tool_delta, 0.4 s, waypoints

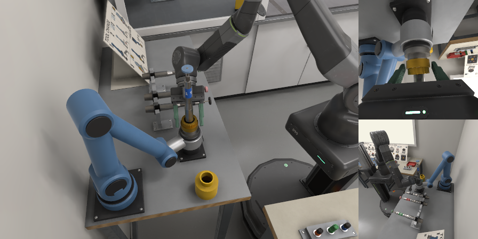R -1 600 518, 3 57 -82, 100 0 3, 70. Camera 758, -4 75 67, 100 6 0

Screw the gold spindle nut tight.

R499499499495500497460
